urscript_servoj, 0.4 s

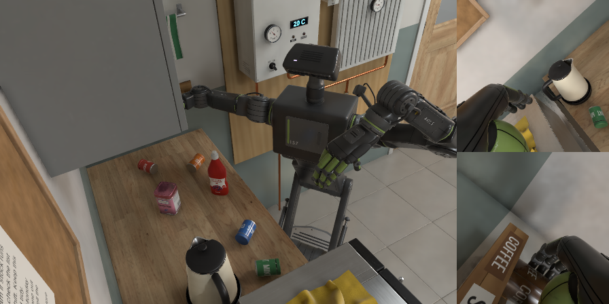R joints 115 102 -110 81 -3 -64 -5, 262 -874 1194, -51 -86 -1, 86 -51 -1, 47, tips 15 14 124, 21 76 125, 4 76 125, -12 76 122, -28 88 110. L joints 131 45 -83 77 114 -89 1, 470 201 1386, 4 -5 -100, -75 66 -7, 96, tips 15 12 123, 21 -106 124, 4 -106 125, -13 -107 122, -28 -104 102. Torso joints 465. Base. Camera 1148 335 2002, -65 -43 -62, -49 87 -9
servoj([2.0123, 1.7742, -1.9234, 1.4156, -0.0503, -1.1171, -0.0846]) # right
rq_move(130) # right
set_thumb([0.015, 0.014, 0.124]) # right
set_index([0.021, 0.076, 0.125]) # right
set_middle([0.004, 0.076, 0.125]) # right
set_ring([-0.012, 0.076, 0.122]) # right
set_little([-0.028, 0.088, 0.110]) # right
servoj([2.2790, 0.7879, -1.4453, 1.3443, 1.9960, -1.5536, 0.0238]) # left
rq_move(0) # left
set_thumb([0.015, 0.012, 0.123]) # left
set_index([0.021, -0.106, 0.124]) # left
set_middle([0.004, -0.106, 0.125]) # left
set_ring([-0.013, -0.107, 0.122]) # left
set_little([-0.028, -0.104, 0.102]) # left
set_torso([0.465])
set_base([0.000, 0.000, 0.0000])

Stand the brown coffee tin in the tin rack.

servoj([1.9970, 1.7727, -1.9455, 1.4116, -0.0586, -1.1154, -0.0454]) # right
rq_move(169) # right
set_thumb([0.015, 0.046, 0.116]) # right
set_index([0.021, 0.058, 0.121]) # right
set_middle([0.004, 0.065, 0.122]) # right
set_ring([-0.012, 0.071, 0.121]) # right
set_little([-0.028, 0.089, 0.110]) # right
set_base([0.000, 0.000, 0.0003])
